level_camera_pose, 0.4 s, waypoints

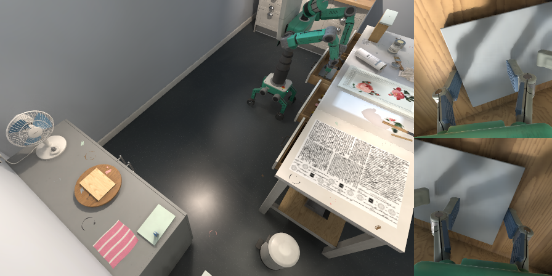R 1260 1542 1864, 14 97 18, -58 23 -78, 70. L 1339 1542 1971, -13 97 -19, -58 -23 -78, 71. Base. Camera 2320, 0 83 56, 100 0 0
R815885716514597518442523422070 L835886743487597481442477422071 B500500500

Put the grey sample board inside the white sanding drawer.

R813880714515597519442524422084 L836880745486597480443476422070
